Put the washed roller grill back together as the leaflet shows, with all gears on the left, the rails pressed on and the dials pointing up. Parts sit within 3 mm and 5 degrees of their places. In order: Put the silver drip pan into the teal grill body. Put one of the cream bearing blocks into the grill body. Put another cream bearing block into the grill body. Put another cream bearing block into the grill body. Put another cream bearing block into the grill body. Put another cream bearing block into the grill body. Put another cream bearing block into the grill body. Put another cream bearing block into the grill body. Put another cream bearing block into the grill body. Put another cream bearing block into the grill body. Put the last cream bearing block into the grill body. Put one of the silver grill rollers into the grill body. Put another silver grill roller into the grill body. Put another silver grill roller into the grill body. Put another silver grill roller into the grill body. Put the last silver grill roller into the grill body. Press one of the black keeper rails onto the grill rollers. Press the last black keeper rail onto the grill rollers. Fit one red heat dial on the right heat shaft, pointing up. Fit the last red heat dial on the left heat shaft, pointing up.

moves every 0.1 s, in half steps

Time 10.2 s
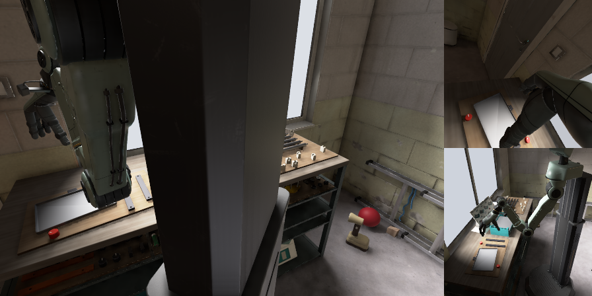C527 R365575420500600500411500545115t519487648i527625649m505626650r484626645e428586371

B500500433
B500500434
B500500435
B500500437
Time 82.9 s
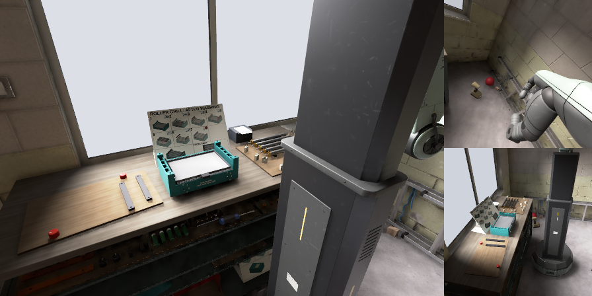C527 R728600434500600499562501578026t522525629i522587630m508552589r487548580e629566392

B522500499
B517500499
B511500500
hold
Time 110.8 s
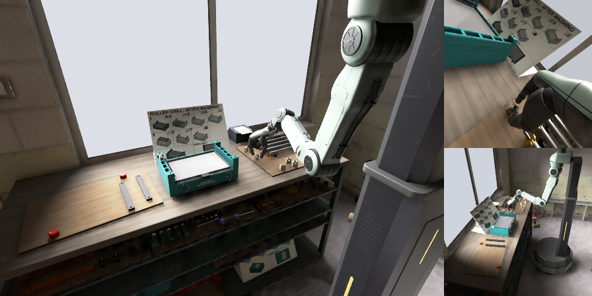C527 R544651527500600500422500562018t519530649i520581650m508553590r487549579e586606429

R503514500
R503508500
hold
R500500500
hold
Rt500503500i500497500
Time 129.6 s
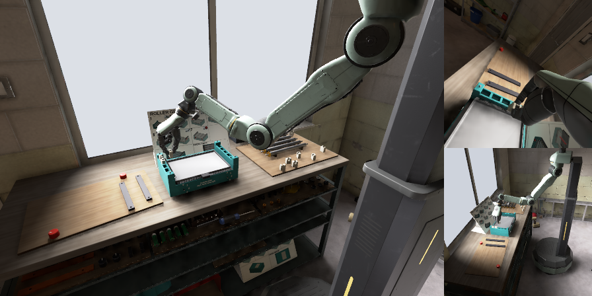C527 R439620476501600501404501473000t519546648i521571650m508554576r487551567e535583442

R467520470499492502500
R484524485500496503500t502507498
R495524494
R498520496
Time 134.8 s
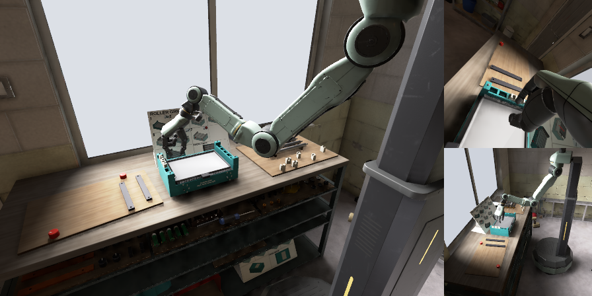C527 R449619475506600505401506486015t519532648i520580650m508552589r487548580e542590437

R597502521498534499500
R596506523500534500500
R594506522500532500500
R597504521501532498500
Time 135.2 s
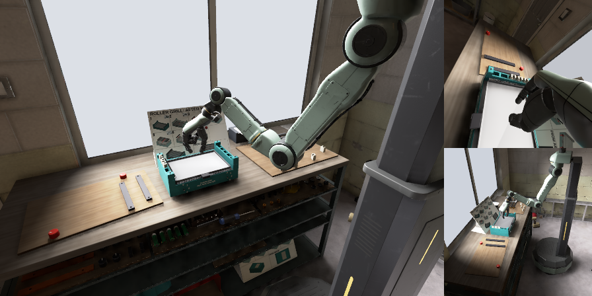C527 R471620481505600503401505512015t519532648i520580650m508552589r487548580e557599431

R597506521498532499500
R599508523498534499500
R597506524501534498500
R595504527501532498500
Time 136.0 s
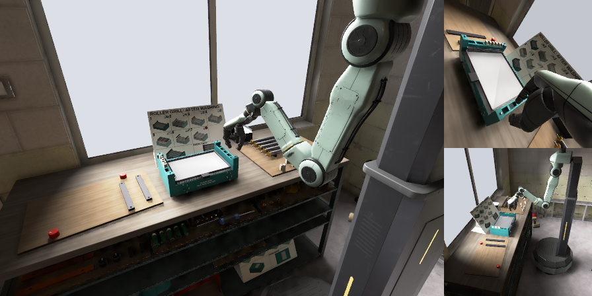C527 R514621492504600501419502559015t519532648i520580650m508552589r487548580e581608417

R601512522501532498500
R600518521501532498500
R598520520500532500500
R598522520500532500500
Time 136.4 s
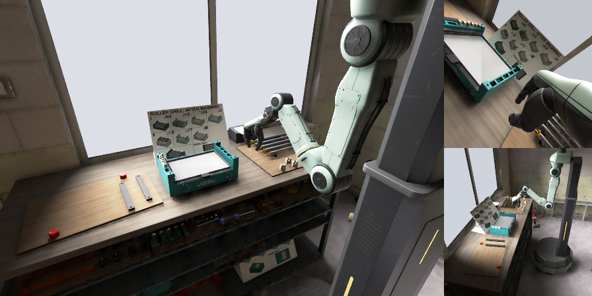C527 R536624497502600500436501577015t519532648i520580650m508552589r487548580e588609409

R598526520501532498500
R597526521501532498500
R598524520501532498500
R598522520500532500500
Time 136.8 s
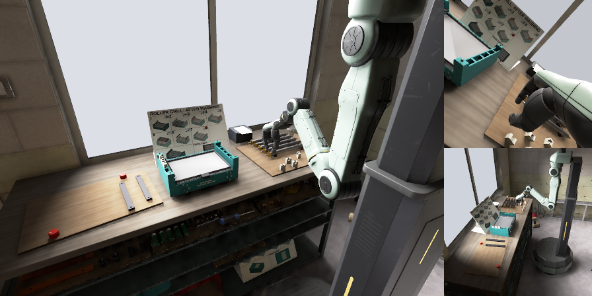C527 R558629502502600500456501590015t519532648i520580650m508552589r487548580e591609401

R597522521500534500500
R595522520501534498500
R593524523501532498500
R589528525501530498500
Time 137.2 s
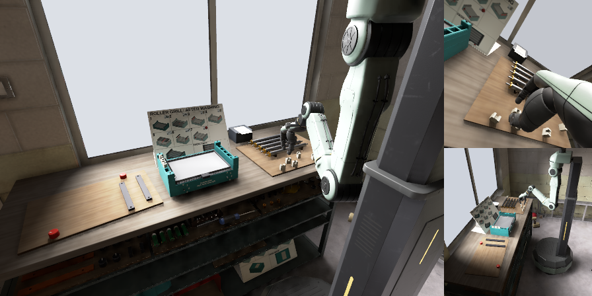C527 R579633507500600499480500598015t519532648i520580650m508552589r487548580e591609398

R568536519501524498500
R543546510500516497500
R522542504500508497500
R512530501501504498500
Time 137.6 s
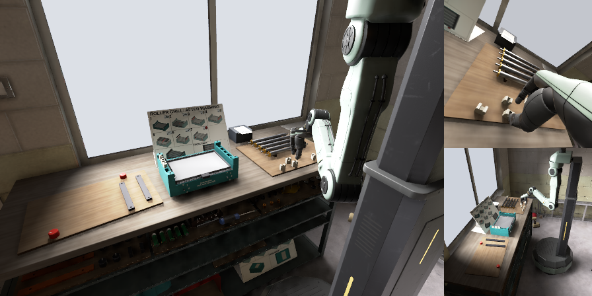C527 R590642509500600499493501600015t519532648i520580650m508552589r487548580e590609397

R507518500
hold
hold
hold
hold
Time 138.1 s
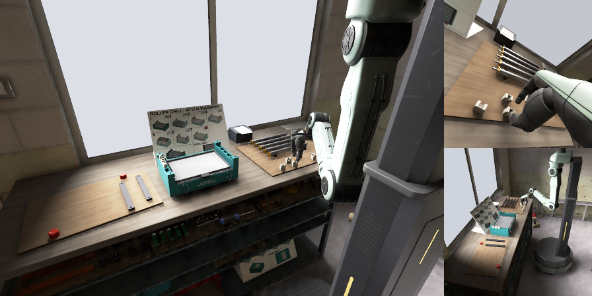C527 R591644510501600500493500600015t519532648i520580650m508552589r487548580e590609396

R500506500
R502512501
R503518502500502500500
R503522502
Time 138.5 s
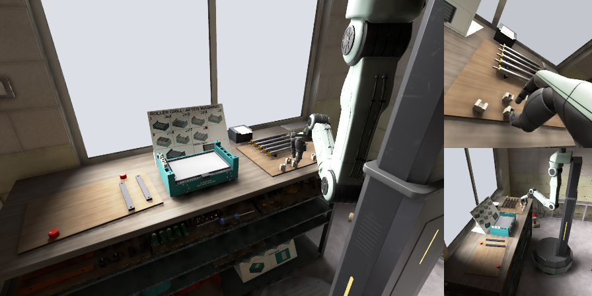C527 R591646510501600500494500600015t519532648i520580650m508552589r487548580e590609396

R502524501
R500522500
R500516500
R501510498
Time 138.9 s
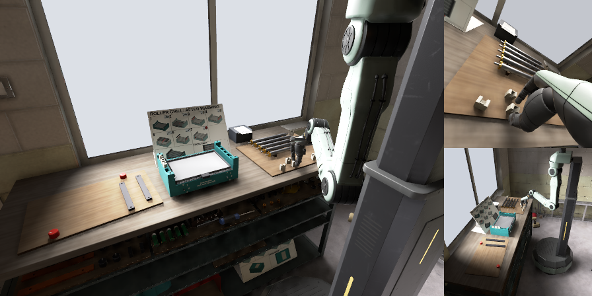C527 R592651510501600499494501600015t519532648i520580650m508552589r487548580e590609395

R501506498
hold
hold
hold
R499498502t500503500i500497500
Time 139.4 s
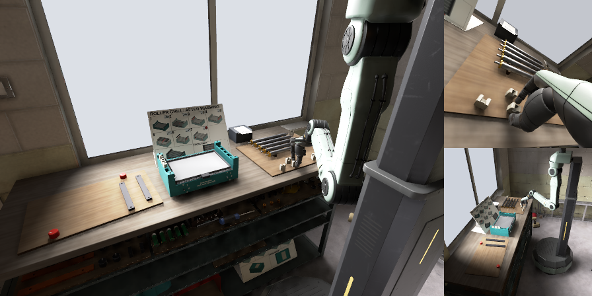C527 R592652510501600500494500600015t519532648i520580650m508552589r487548580e590609395

R497498500t500504500i500495500
Rt500504500
Rt500504500i501495500
Rt500503500i501495500
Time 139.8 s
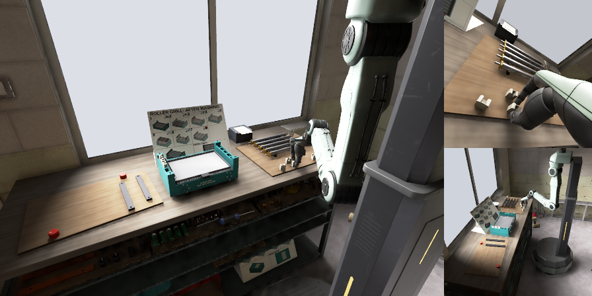C527 R591652510501600500494500600007t520537648i521574650m508552589r487548580e590609395

Rt500503500i501495500
Rt500504500i501495500
Ri500495500
Rt499500500i500499500
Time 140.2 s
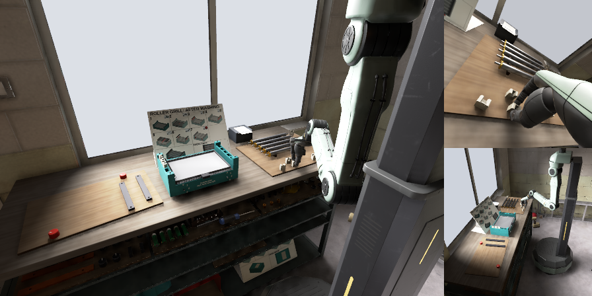C527 R591652510501600500494500600002t520540649i522569651m508552589r487548580e590609395

Rt500503499i500496498m500500499r500500499
Rt501508498i501492497m500500496r500500496
Rt501509497
Ri501492498m500500496r500500496
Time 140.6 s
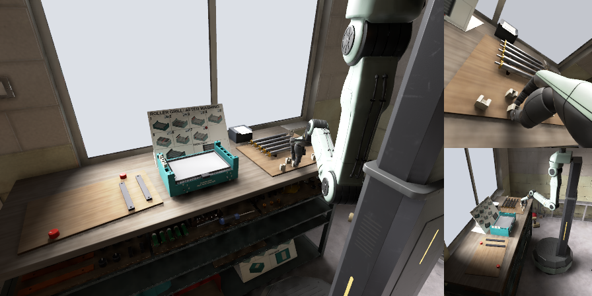C527 R592652510501600500494500600000t519541648i522568650m508552586r487548576e590609395

Rt501509498m500500496r500500497
Rt501508498m500500496r500500497
R500498500m500500496r500501497
R499492502m500500496r500501497
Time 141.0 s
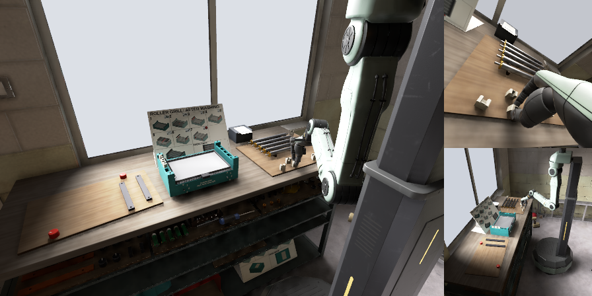C527 R591651510501600500494500600000t520543648i522566650m508553580r487549572e590609395

R499482502i501493497m500500496r500501497
R498470499500496500500r500501497
R495458496500492500500i501493498m500501498
R489446494499486502500t501507498m500501498r500501498
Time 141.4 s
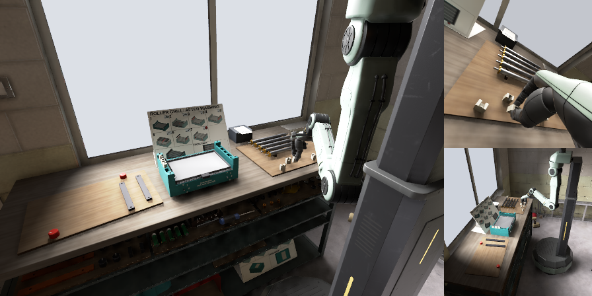C527 R590643509501600500490500599000t520543648i522566650m508553577r487550568e590609396

R469446491499480502500
R441454488500476500500
R418464482498472499500
R405470475497470500500
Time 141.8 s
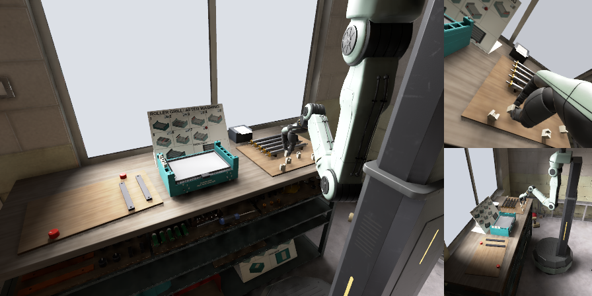C527 R576634506501600500471501596000t520543648i522566650m508554576r487551567e591609398

R407476474499472502500
R411480475500472503500
R412480473499472502500
R409474474499472502500
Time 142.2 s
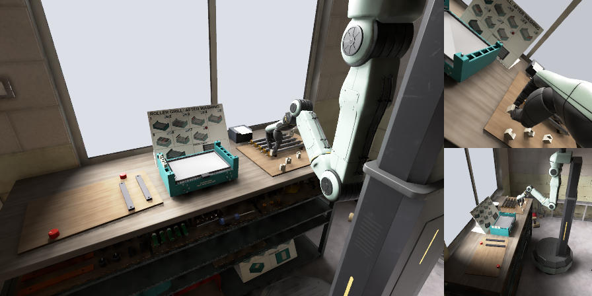C527 R556629499502600500451501587000t520543648i522566650m508554576r487551567e591609399

R408474472499470502500
R407478474499470502500
R407478474499472504500
R405476473498472503500
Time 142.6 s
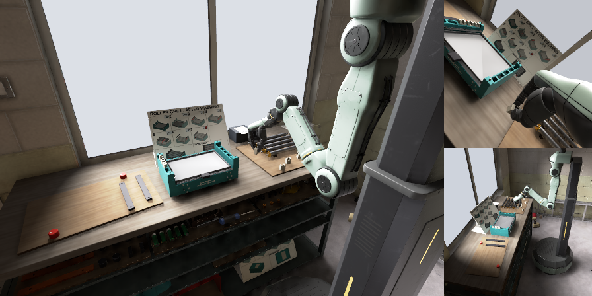C527 R535623493501600500433501574000t520543648i522566650m508554576r487551567e590609405

R405476473499472502500
R408482475499472502500
R413490476499470502500
R417498477499470502500
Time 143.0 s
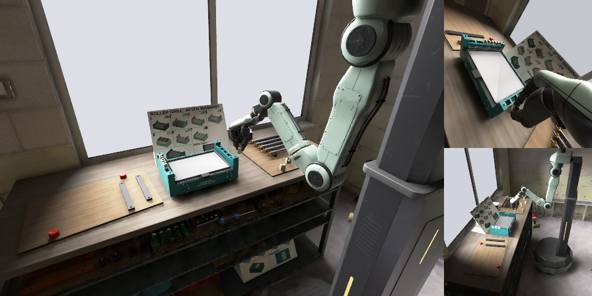C527 R515620487502600501418501558000t520543648i522566650m508554576r487551567e584609413

R419500478498472503500
R419498478499472504500
R419498478500470503500
R417498477499470502500
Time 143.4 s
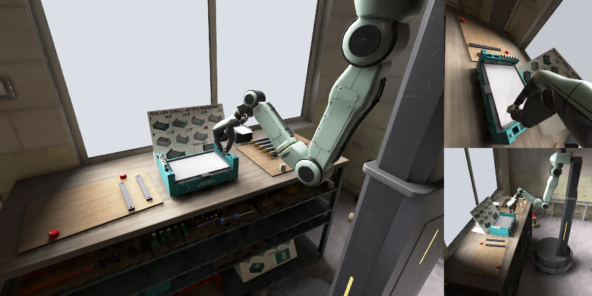C527 R497620481501600500407501538000t520543648i522566650m508554576r487551567e577607419

R415498476499472502500
R414498474499472502500
R414498474500472503500
R415498473500472503500
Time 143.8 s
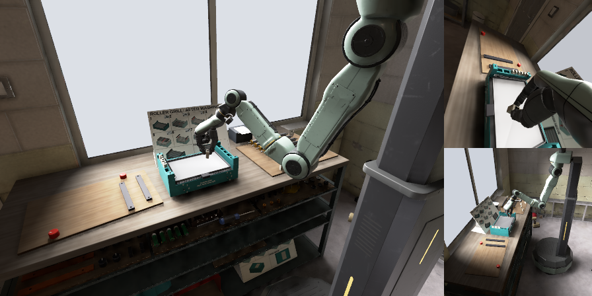C527 R478619475501600501401501517000t520543648i522566650m508554576r487551567e566604425

R415498476499470502500
R417498480499470502500
R418498482499472502500
R415496483500472503500
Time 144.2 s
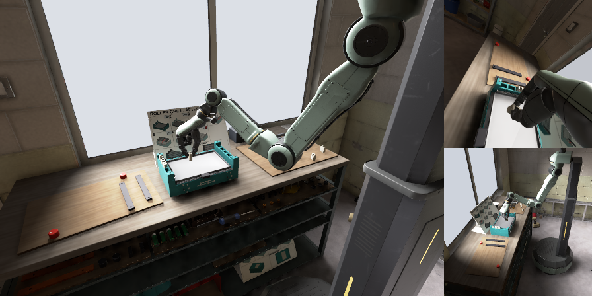C527 R460619470501600500400501494000t520543648i522566650m508554576r487551567e554598431

R418498482500472503500
R419502481499472502500
R425508480499474502500
R435512480500478503500
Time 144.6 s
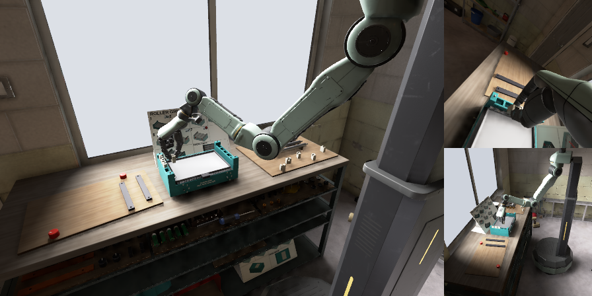C527 R442620465501600500404501474000t520543648i522566650m508554576r487551567e541590435

R455518486500486503500
R476524495500494503500
R491526498
R496520499500498500500
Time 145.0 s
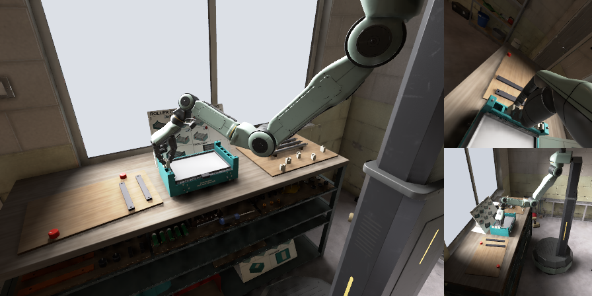C527 R438625463501600500405501469000t520543648i522566650m508554576r487551567e537587436

R497512500500498500500
hold
R500502500
hold
hold
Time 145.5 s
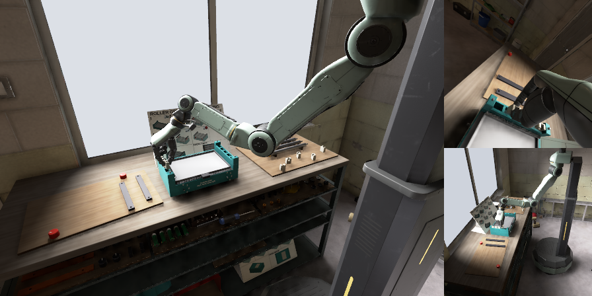C527 R437626463501600500405501468000t520543648i522566650m508554576r487551567e536587436

hold
R498504496505504496500
R496508495508508493500
R498506496505506494500
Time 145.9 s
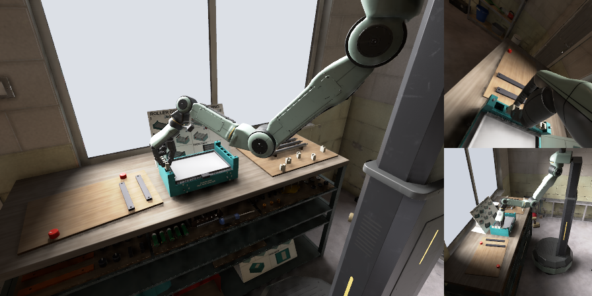C527 R437627463504600504404505472000t520543648i522566650m508554576r487551567e536588434

hold
hold
R500502500
R498506499500502500500
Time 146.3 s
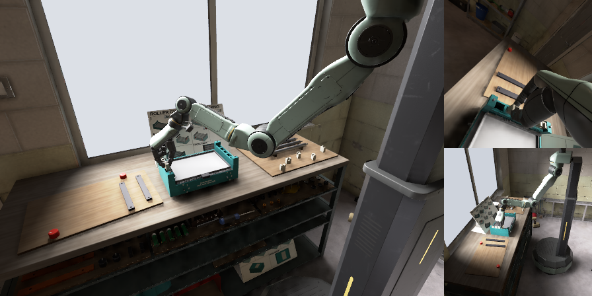C527 R437628463505600504404506472000t520543648i522566650m508554576r487551567e536587434

R498508499
R500510500
R502512501
R502510501
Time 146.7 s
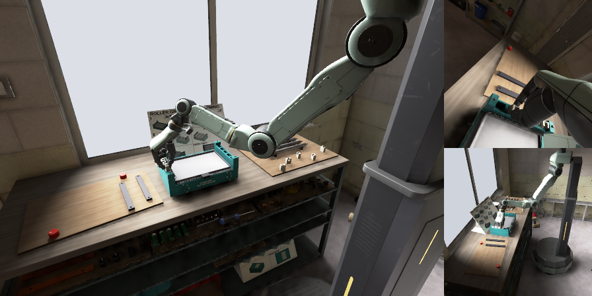C527 R437630463505600504404506473000t520543648i522566650m508554576r487551567e536588434

R500508500
R500506500
R500504500
hold
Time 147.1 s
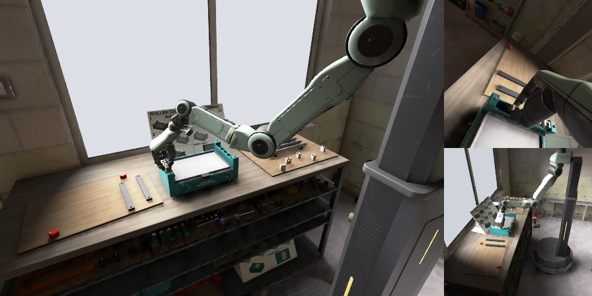C527 R437631463505600504404506473000t520543648i522566650m508554576r487551567e536588434

hold
Rt501505499i501494498r500501500
Rt500502500i500498500r500501500
Rt500499500i500501500r500499500
Rr500499500
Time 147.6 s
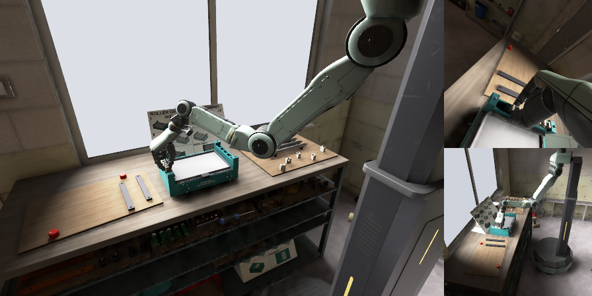C527 R437631463505600504404506473000t519542648i522567650m508554576r487551567e536588434

Rt500499500i500501500
Rt500499500i500501500
Rt500497500i499503500
Rt501492500i499510499m500499503r500499503
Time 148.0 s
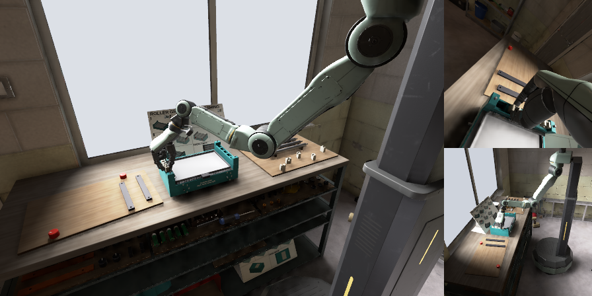C527 R437631463505600504404506473003t519539648i521569650m508554576r487551568e536588434

Rt500487500i498513500m500499505r500499506
Rt500491500m500497507r500498509
Rt500497500m500500508r500499507
Rt500501500i500501500r500499505
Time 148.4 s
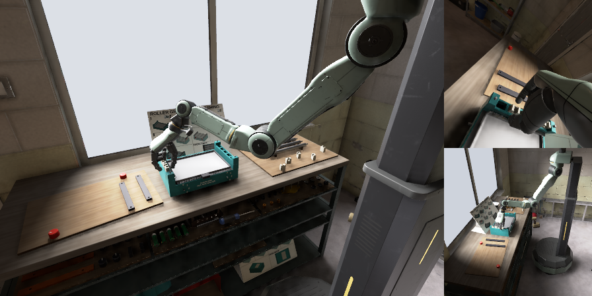C527 R437631463505600504404506473018t519530648i520582650m508552585r487549577e536588434

Rm499502504r500500503
Rm499500503
Rm500500503
hold
hold
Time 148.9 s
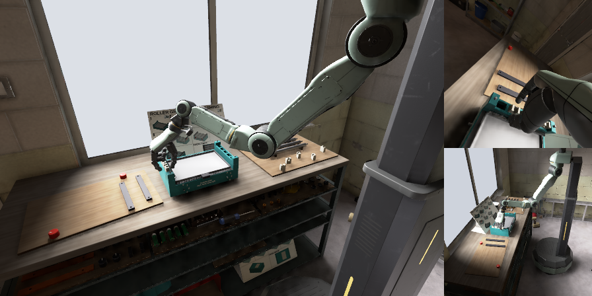C527 R437631463505600504404506473017t519530648i520582650m508552589r487549579e536588434

R500492500
R503482500
R510470503500502500500
R522460507500506500500
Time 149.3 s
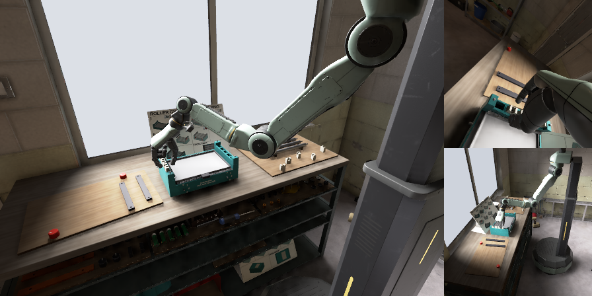C527 R438626464505600504404505474017t519531648i520582650m508552589r487549579e536588434

R545456520500514500500
R571462529500522500500
R584478532500526500500
R588492530500530500500
